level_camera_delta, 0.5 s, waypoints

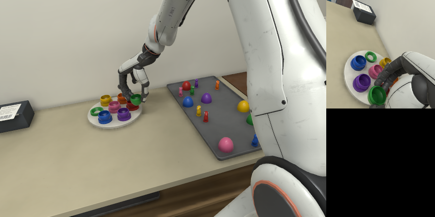R -132 418 737, 1 100 -1, -87 2 49, 41, tips 21 35 177, 34 98 178, 9 96 178, -14 61 79, -31 59 72. Base. Camera 521, -3 55 84, 100 6 0

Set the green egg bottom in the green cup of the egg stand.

R374499522500488502485t502510498i499494499m500495498r500500500l501500500 B500500500
